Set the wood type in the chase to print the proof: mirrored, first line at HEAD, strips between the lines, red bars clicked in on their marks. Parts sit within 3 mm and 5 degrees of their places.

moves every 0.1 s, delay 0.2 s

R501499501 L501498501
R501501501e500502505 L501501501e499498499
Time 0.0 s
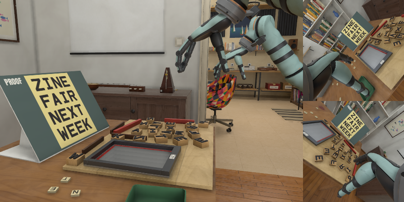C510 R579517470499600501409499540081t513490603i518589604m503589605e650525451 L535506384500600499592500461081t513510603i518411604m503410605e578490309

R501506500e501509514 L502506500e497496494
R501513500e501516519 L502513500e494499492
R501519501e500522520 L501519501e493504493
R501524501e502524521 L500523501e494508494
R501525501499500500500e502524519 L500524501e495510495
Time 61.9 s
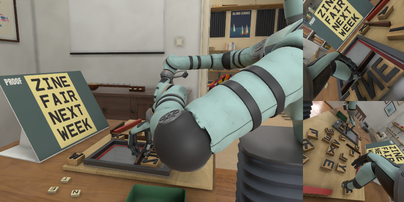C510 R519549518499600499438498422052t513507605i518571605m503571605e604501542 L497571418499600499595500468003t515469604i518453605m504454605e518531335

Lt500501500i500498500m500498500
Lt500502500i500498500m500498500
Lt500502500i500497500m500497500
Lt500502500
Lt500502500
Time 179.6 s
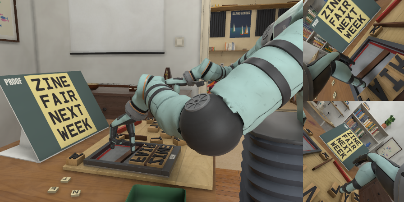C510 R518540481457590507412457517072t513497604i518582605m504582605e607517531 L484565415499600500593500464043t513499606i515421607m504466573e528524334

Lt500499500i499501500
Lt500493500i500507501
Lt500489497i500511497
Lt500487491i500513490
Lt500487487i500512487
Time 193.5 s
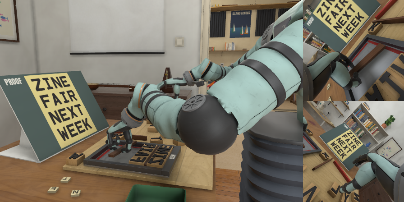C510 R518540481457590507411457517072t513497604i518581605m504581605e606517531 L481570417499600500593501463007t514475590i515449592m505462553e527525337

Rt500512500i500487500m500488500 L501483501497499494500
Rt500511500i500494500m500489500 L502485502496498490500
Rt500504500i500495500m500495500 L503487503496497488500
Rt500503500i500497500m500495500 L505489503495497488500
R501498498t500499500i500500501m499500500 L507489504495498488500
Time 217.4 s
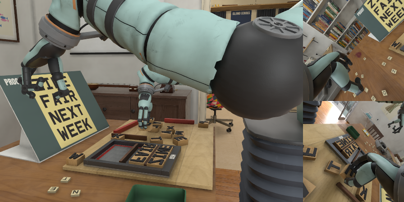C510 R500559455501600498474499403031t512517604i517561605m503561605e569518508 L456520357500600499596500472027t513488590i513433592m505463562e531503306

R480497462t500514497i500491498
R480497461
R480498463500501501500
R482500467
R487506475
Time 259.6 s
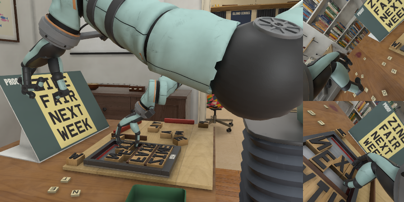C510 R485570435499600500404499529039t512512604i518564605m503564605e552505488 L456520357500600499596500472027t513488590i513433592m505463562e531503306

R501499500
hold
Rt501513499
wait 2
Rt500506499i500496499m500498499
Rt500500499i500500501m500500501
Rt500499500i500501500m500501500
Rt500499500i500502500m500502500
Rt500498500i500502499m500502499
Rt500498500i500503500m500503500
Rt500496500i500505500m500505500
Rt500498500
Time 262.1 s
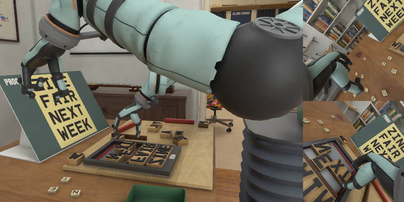C510 R485562436499600501401499511051t512507604i518571605m503571605e552500494 L456520357500600499596500472027t513488590i513433592m505463562e531503306

R502495513499483500500
R503497513499483500500
R503497513500483500500
R503498513500483499500
R502498513500483499500
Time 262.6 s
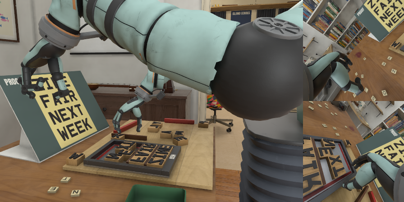C510 R486559441498600500403498477051t512507604i518571605m503571605e556496503 L456520357500600499596500472027t513488590i513433592m505463562e531503306

R502498513500482500500
R502499513500482500500
R502499513499483500500
R502499513499483500500
R502498513500483500500
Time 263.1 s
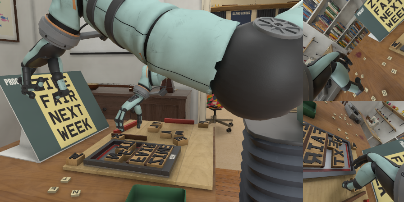C510 R487559448499600500416499446051t512507604i518571605m503571605e559494509 L456520357500600499596500472027t513488590i513433592m505463562e531503306

R503499514501482500500
R503499514500482500500
R503499513500483500500
R502499512500483501500
R502499512500482500500
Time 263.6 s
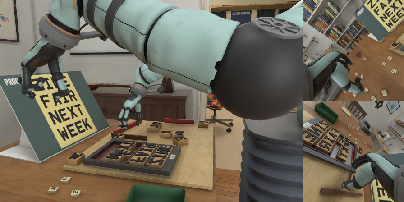C510 R488559456499600499438499422051t512507604i518571605m503571605e561497511 L456520357500600499596500472027t513488590i513433592m505463562e531503306

R502499512500482500500
R502500513500483500500e494503490
R503502512500484500500
R503507509500490500500
R503511506
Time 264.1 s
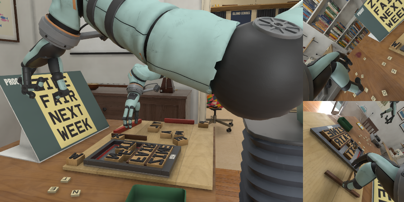C510 R488560463499600498468498405051t512507604i518571605m503571605e560501509 L456520357500600499596500472027t513488590i513433592m505463562e531503306

R502509504
R502507502
R501504501
R501500500
hold
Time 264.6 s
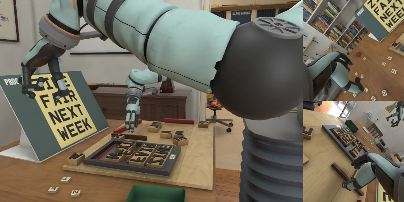C510 R489565466500600498476498403051t512507604i518571605m503571605e560504506 L456520357499600499596500472027t513488590i513433592m505463562e531503306

hold
hold
R502500500t500506500i500495500m500494500
R501501500t500512500i500489500m500489500
R501501500t500513500i500488500m500488500
R501501500t500511500i500489500m500489500
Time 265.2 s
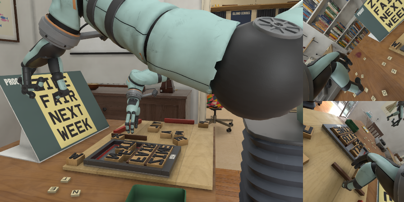C510 R489566466500600498476498403050t512508604i518570605m503570605e560504506 L456520357499600499596500472027t513488590i513433592m505463562e531503306

R501501500t501503499i500498499m500498499
R502501500t500499500i500498500m500498500
R502503500t501500500
R502505500t500504500i500495500m500497500
R501506500t500501500i500498500m500498500
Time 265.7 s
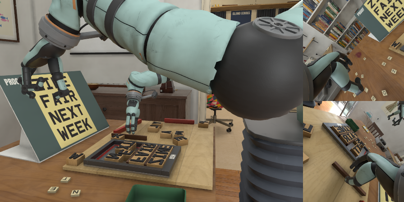C510 R489567466500600498476498403026t513520604i518558605m503558605e560505505 L456520357500600499596500472027t513488590i513433592m505463562e531503306

R501507500t500502500i500498500
R502506500t500506499i500496499m500497499
R502505501t500501500i500499500m500499500
Ri500501500m501500500
Rm500501501
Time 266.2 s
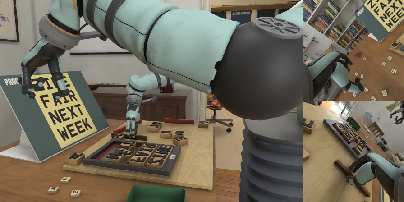C510 R489571465500600498476498403020t513522604i518555605m503555605e559507503 L456520357500600499596500472027t513488590i513433592m505463562e531503306

Rt500499500m500501500
hold
Rt500502500i500497500m500497500
Rt500504500i500495500m500495500
hold
Rt500504500i500495500m500495500
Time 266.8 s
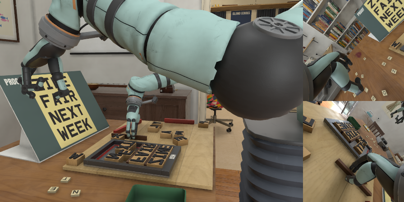C510 R489572466500600498476498403018t513524604i518554605m503554605e559508503 L456520357500600499596500472027t513488590i513433592m505463562e531503306

Rt500504500i500495500m500495500
Ri500495500m500495500
Rt500504500i500495500m500495500
Rt500499500m500495500
Rt500503499i500497499m500499499
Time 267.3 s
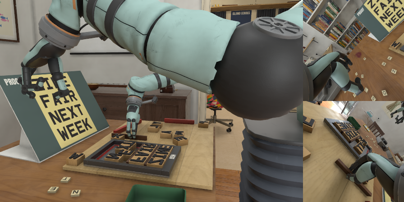C510 R489572466500600498476498403006t513528604i518547606m503547606e559508503 L456520357500600499596500472027t513488590i513433592m505463562e531503306

Rt501508497i499495497m500498498
Rt501514496i499494497
Rt501513496m500497498
Ri500493497
Rm501496498
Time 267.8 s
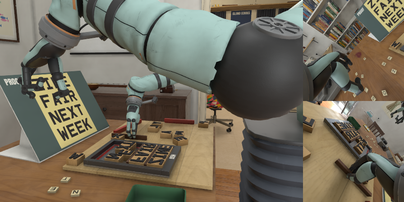C510 R489572466500600498476498403004t513530604i517546605m503546605e559508503 L456520357500600499596500472027t513488590i513433592m505463562e531503306

hold
hold
R502490500
R502480501500501500500
R501476501500507500500
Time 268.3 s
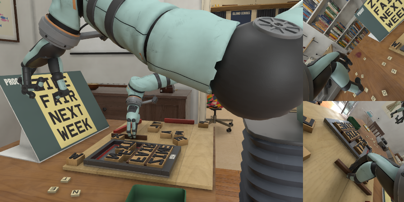C510 R489572466500600498476498403003t513530604i518546605m504546605e559508503 L456520357500600499596500472027t513488590i513433592m505463562e531503306

R501476499500514500500e505484517
R499480494500518500500
R498485488500519500500
R496490483500518500500
R494496480499518500500
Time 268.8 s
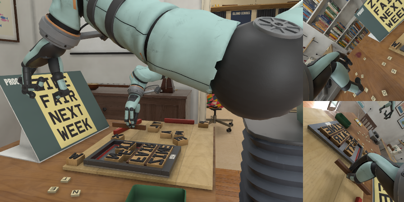C510 R488561463499600499455499411003t513530604i518546605m504546605e562500511 L456520357499600499596500472027t513488590i513433592m505463562e531503306

R493498479499518501500
R494498479500518501500
R495498479500519500500
R495498479500519500500
R494498478500519501500
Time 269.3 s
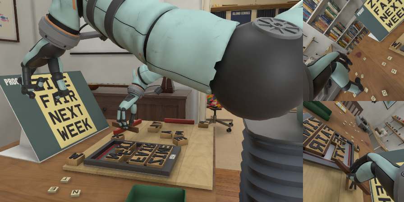C510 R484559452499600499427499432003t513530604i518546605m504546605e559494509 L456520357500600499596500472027t513488590i513433592m505463562e531503306

R493498479500519501500
R494498479500519500500
R495498479500519500500e489499477
R494497480500518501500
R494498480500518501500
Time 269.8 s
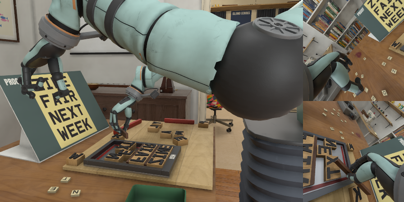C510 R479560440499600500407499462003t513530604i518546605m504546605e552490499 L456520357500600499596500472027t513488590i513433592m505463562e531503306

R494498479499519500500
R494497479500519500500
R495498479500519501500
R495500480500519501500
R496505483500518500500
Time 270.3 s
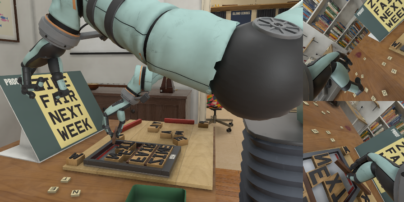C510 R475559428499600500400499497003t513530604i518546605m504546605e547491485 L456520357500600499596500472027t513488590i513433592m505463562e531503306

R497511487500517500500
R499516493500512500500
R501517498
R502514501500501501500e502508490
R502510502t502511496i499493498
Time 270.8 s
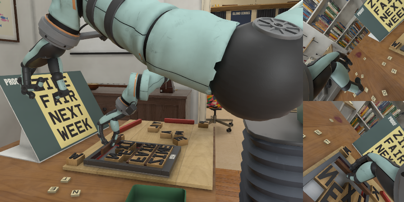C510 R472565421499600500403499525003t513530604i518546605m504546605e546496468 L456520357500600499596500472027t513488590i513433592m505463562e531503306

R502505502
R502501500
R502499499
hold
R502499500
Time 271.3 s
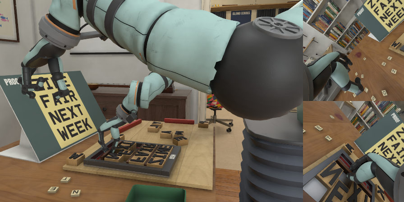C510 R472570421498600500403498526003t513530604i518546606m504546605e546499465 L456520357500600499596500472027t513488590i513433592m505463562e531503306

hold
R502498501
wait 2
R502499500
R502500499
R503500498
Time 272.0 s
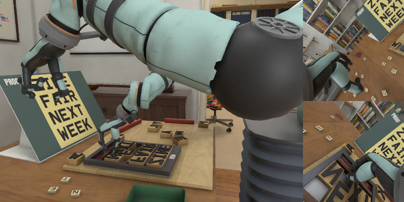C510 R472570421498600500403498526003t513530604i518546606m504546605e546499465 L456520357500600499596500472027t513488590i513433592m505463562e531503306

R503500498
R503500499
R504499500
R504500500
R504500500
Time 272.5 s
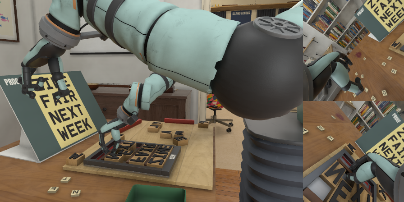C510 R473571420498600500403498526003t513530604i518546606m504546605e547500464 L456520357499600499596500472027t513488590i513433592m505463562e531503306

hold
hold
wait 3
R502498501
hold
hold
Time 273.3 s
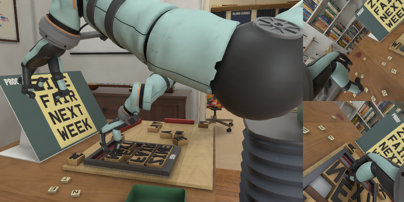C510 R474571419498600500403498526003t514530604i518546606m504546605e547500465 L456520357500600499596500472027t513488590i513433592m505463562e531503306

hold
Rt501506498i499495498m500498499
Rt500501500i500499500m500499500
Rt500499500i500501500m500501500
Rt500499500i500502500m500502500
Rt500498500i500502500m500503500
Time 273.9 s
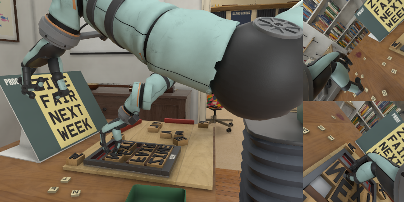C510 R474571419498600500403498526005t513529604i518547606m504546605e547500465 L456520357499600499596500472027t513488590i513433592m505463562e531503306

Rt500498500i500503500m500503500
hold
Ri500504500m500503500
Rt500501500
Rt499500500i500502500
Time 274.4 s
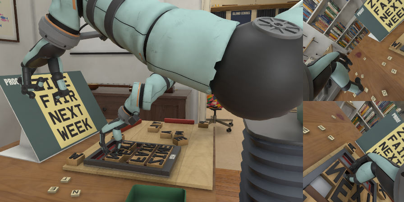C510 R474571420498600500403498526011t513527604i518550606m504550605e547500465 L456520357500600499596500472027t513488590i513433592m505463562e531503306

hold
hold
R501496501
R501493501
R502491501
R502489500
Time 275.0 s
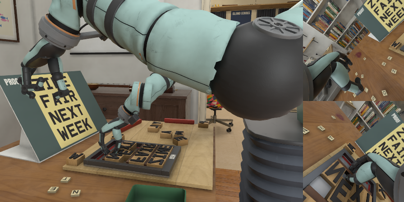C510 R474570420498600500403498526013t513527604i518552606m504552605e547500465 L456520357500600499596500472027t513488590i513433592m505463562e531503306

R502488501
R502489501
R502493500
hold
R501498501
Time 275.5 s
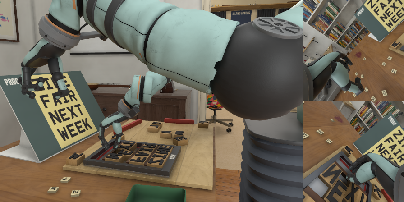C510 R474565419498600500403498526013t513527604i518552606m504552605e546497467 L456520357500600499596500472027t513488590i513433592m505463562e531503306

hold
R502498501500500499500t500497500i500502499m499503500
R505497502499501496500t500491500i500508499m499509500
R509496504498501492500t500486500i500513500m500514500
R511496505497501490500t500483500i500517500m500517500
R511497506497502489500t500482500i500518500m500518500
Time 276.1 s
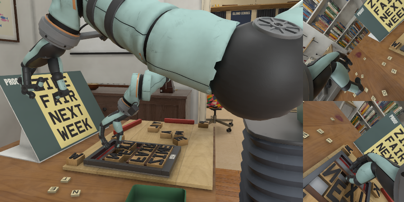C510 R475565420503600499404503526022t512522604i518556605m503557605e546496467 L456520357500600499596500472027t513488590i513433592m505463562e531503306

R510498505497502488500t500482500i500518500m500517500
R509499504497501489500
R507503503497501492500
R504507503498501495500
R503508502
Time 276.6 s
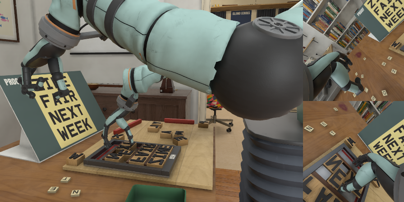C510 R480565422523597493407524528070t512498604i518581605m503581605e546496469 L456520357500600499596500472027t513488590i513433592m505463562e531503306

R503506501500500499500
R502502501
hold
hold
R503499500
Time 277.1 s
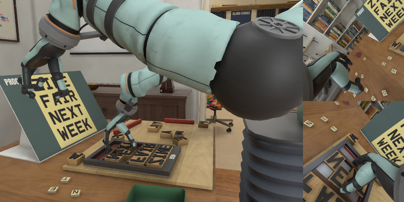C510 R481568422527596492408528528072t512497604i518582605m503581605e546499468 L456520357500600499596500472027t513488590i513433592m505463562e531503306

R504499499
R506498499
R506498500
R506498500
R506498500
R506498499
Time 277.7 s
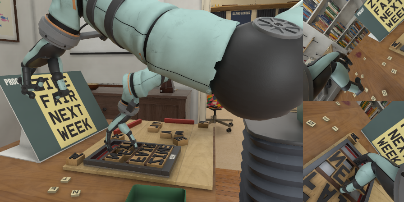C510 R483569422527596492408528528073t512497604i518582605m503582605e546499469 L456520357500600499596500472027t513488590i513433592m505463562e531503306

R506498499
R506498499
R506499500
R506499500
R506498500
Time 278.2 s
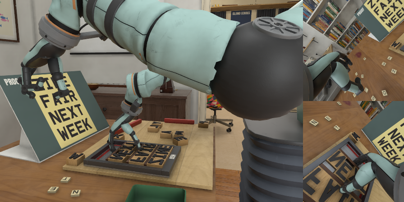C510 R485569421527596492408528528073t512497604i518582605m503582605e546499471 L456520357500600499596500472027t513488590i513433592m505463562e531503306

R505498500
R506498499e499497499
R506498499
R506498499
hold
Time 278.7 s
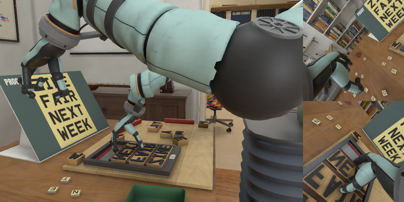C510 R488569421527596492408528528073t512497604i518582605m503582605e546498472 L456520357500600499596500472027t513488590i513433592m505463562e531503306

R501499501i499498500
R499498502i499497500m500497500
R497498502
R496498502i500498500
R497498502i500500501
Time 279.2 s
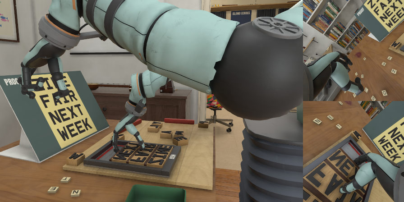C510 R488569420527596492408528528073t512497604i518582605m503583605e546498472 L456520357500600499596500472027t513488590i513433592m505463562e531503306

R498498502i500501500
Rm500501500
hold
hold
Lt500500501i500499501
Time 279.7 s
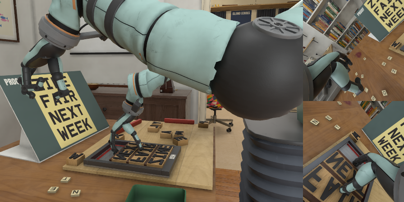C510 R486569421527596492408528528072t512497604i517581605m503581605e546498471 L456520357500600499596500472027t513488590i513433592m505463562e531503306

Lt502503506i500495507m500499508
Lt501509511i501487512m499494525
Lt500517512i503484511m498471539
Lt499519507i504484505m499454534
Lt501514502i504490501m499457519
Lt500507500i502496500m500470505
Lt499503500i501499500m500485500
